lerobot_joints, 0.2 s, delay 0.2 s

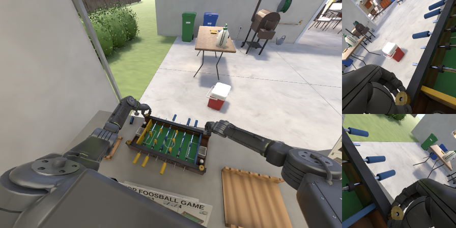R joints 66 19 -102 67 43 -35 54, 604 -44 100, -1 0 -100, 93 38 -1, 18, tips 12 23 104, 20 52 105, 5 54 105, -8 36 47, -18 36 43. L joints 31 31 -4 51 58 -60 -53, 589 404 101, 0 0 -100, -88 47 0, 20, tips 14 -23 105, 20 -55 105, 5 -56 106, -8 -34 47, -19 -35 43. Torso joints 860. Base. Camera 129 31 748, 62 24 -75, 36 -93 0
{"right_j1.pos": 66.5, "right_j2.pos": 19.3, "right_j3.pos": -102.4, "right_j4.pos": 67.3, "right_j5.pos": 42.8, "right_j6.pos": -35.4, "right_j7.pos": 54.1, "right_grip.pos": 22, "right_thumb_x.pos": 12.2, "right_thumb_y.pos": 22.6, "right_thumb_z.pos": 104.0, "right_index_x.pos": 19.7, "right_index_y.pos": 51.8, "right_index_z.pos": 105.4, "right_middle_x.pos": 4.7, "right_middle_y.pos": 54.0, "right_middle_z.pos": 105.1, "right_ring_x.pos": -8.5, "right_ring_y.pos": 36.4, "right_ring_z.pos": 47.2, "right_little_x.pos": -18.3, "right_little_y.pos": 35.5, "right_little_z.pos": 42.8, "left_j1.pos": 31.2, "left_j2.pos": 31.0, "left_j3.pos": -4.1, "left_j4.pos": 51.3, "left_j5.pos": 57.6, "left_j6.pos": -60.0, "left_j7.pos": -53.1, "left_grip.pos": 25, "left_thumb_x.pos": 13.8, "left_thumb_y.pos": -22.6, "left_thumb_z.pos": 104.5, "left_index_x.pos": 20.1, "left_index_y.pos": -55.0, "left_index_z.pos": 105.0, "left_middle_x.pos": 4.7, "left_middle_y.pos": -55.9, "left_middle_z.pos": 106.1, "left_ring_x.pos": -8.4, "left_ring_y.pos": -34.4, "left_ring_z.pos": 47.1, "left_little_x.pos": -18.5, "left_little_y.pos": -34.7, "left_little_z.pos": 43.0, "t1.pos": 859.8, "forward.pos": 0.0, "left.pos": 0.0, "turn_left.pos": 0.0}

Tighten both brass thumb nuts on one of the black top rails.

{"right_j1.pos": 66.4, "right_j2.pos": 19.4, "right_j3.pos": -102.4, "right_j4.pos": 67.3, "right_j5.pos": 42.8, "right_j6.pos": -35.3, "right_j7.pos": 54.1, "right_grip.pos": 4, "right_thumb_x.pos": 13.8, "right_thumb_y.pos": 36.6, "right_thumb_z.pos": 100.0, "right_index_x.pos": 18.1, "right_index_y.pos": 41.9, "right_index_z.pos": 101.8, "right_middle_x.pos": 5.4, "right_middle_y.pos": 46.5, "right_middle_z.pos": 102.0, "right_ring_x.pos": -8.7, "right_ring_y.pos": 35.7, "right_ring_z.pos": 46.8, "right_little_x.pos": -17.9, "right_little_y.pos": 35.1, "right_little_z.pos": 42.8, "left_j1.pos": 21.8, "left_j2.pos": 25.0, "left_j3.pos": 0.8, "left_j4.pos": 69.2, "left_j5.pos": 22.5, "left_j6.pos": -56.0, "left_j7.pos": 0.6, "left_grip.pos": 42, "left_thumb_x.pos": 12.6, "left_thumb_y.pos": -13.8, "left_thumb_z.pos": 104.5, "left_index_x.pos": 19.2, "left_index_y.pos": -64.8, "left_index_z.pos": 105.3, "left_middle_x.pos": 4.7, "left_middle_y.pos": -66.5, "left_middle_z.pos": 105.3, "left_ring_x.pos": -8.4, "left_ring_y.pos": -34.2, "left_ring_z.pos": 50.1, "left_little_x.pos": -18.6, "left_little_y.pos": -34.5, "left_little_z.pos": 44.9, "t1.pos": 860.3, "forward.pos": 0.1, "left.pos": 0.0, "turn_left.pos": 0.0}
